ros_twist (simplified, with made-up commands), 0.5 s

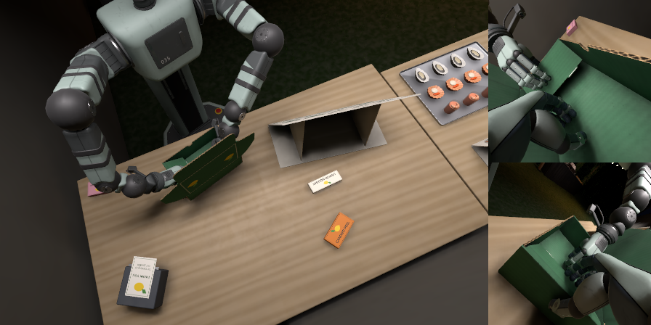R 416 -240 841, 1 9 -100, 7 99 9, 43, tips 12 12 105, 17 67 105, 3 69 105, -10 65 102. L 428 -118 795, -1 0 -100, -3 100 0, 27, tips 12 -20 104, 18 -58 105, 3 -60 105, -11 -59 102. Base. Camera 818 -199 1732, -32 18 -93, 63 78 -6

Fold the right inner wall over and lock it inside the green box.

right_twist: {linear: {x: 0.000, y: -0.009, z: -0.008}, angular: {x: -0.10, y: 0.00, z: 0.00}}
right_gripper: {position: 0.021}
right_thumb: {thumb_x: 0.000, thumb_y: 0.002, thumb_z: -0.001}
right_index: {index_x: 0.000, index_y: -0.005, index_z: -0.001}
right_middle: {middle_x: 0.000, middle_y: -0.005, middle_z: 0.000}
right_ring: {ring_x: 0.000, ring_y: -0.002, ring_z: 0.000}
left_twist: {linear: {x: 0.000, y: 0.000, z: 0.000}, angular: {x: 0.00, y: 0.00, z: 0.00}}
left_gripper: {position: 0.032}
left_thumb: {thumb_x: 0.003, thumb_y: -0.001, thumb_z: 0.000}
left_index: {index_x: 0.000, index_y: 0.000, index_z: 0.000}
left_middle: {middle_x: 0.000, middle_y: 0.002, middle_z: 0.001}
left_ring: {ring_x: 0.000, ring_y: 0.000, ring_z: 0.000}
cmd_vel: {linear: {x: 0.000, y: 0.000}, angular: {z: 0.000}}
